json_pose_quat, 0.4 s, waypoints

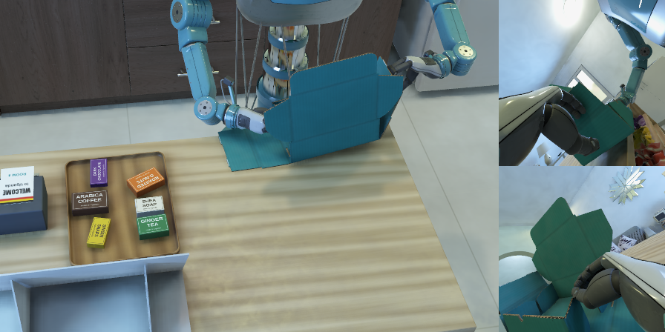R 462 -103 872, -4 100 -8, 95 6 30, 3, tips 19 43 122, 21 57 124, 6 63 124. L 416 173 912, 22 -77 -60, -16 58 -80, 52, tips 15 -13 125, 21 -80 126, 4 -80 125. Base. Camera 1845 -530 2222, -67 16 -73, 18 98 5
{"right": {"position": [0.462, -0.103, 0.872], "rotation": [0.411, -0.424, -0.600, -0.540], "gripper": 0.003, "thumb": [0.019, 0.043, 0.122], "index": [0.021, 0.057, 0.124], "middle": [0.006, 0.063, 0.124]}, "left": {"position": [0.416, 0.173, 0.912], "rotation": [0.063, -0.124, 0.887, -0.440], "gripper": 0.052, "thumb": [0.015, -0.013, 0.125], "index": [0.021, -0.080, 0.126], "middle": [0.004, -0.080, 0.125]}, "base": [0.000, 0.000, 0.000]}

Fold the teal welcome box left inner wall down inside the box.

{"right": {"position": [0.462, -0.104, 0.864], "rotation": [0.418, -0.431, -0.597, -0.532], "gripper": 0.002, "thumb": [0.016, 0.042, 0.122], "index": [0.021, 0.054, 0.123], "middle": [0.004, 0.064, 0.124]}, "left": {"position": [0.435, 0.130, 0.911], "rotation": [0.023, -0.047, 0.905, -0.422], "gripper": 0.053, "index": [0.021, -0.081, 0.126], "middle": [0.005, -0.080, 0.125]}}
